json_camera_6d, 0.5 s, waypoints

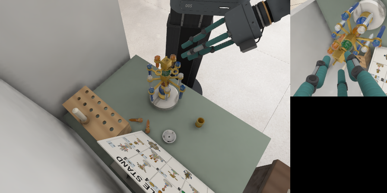R 144 -149 545, -73 28 63, 67 47 57, 37. Base. Camera 706, -7 -50 -86
{"arm": {"position": [0.144, -0.149, 0.545], "rotation": [0.136, -0.839, 0.526, 0.672, 0.469, 0.573], "gripper": 0.037}, "base": [0.000, 0.000, 0.000]}

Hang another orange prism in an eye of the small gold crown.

{"arm": {"position": [0.135, -0.055, 0.508], "rotation": [0.510, -0.697, 0.504, 0.765, 0.636, 0.105], "gripper": 0.041}, "base": [0.000, 0.000, 0.000]}
